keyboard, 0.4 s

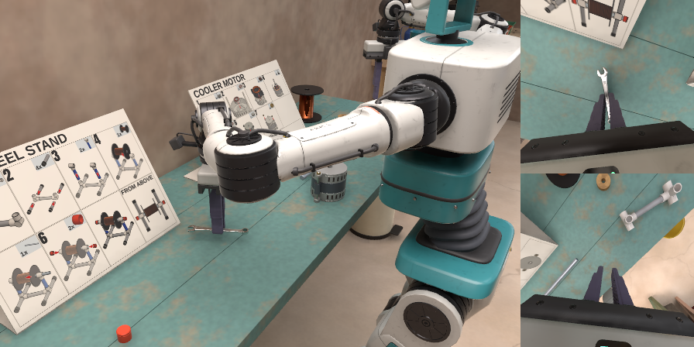R 381 440 1410, 0 100 0, 100 0 3, 20. L -91 578 874, 0 100 1, 13 -1 99, 9. Base. Camera 618, 0 45 89, 100 0 0

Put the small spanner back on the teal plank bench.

L> a1 f23 s1 e1 x9
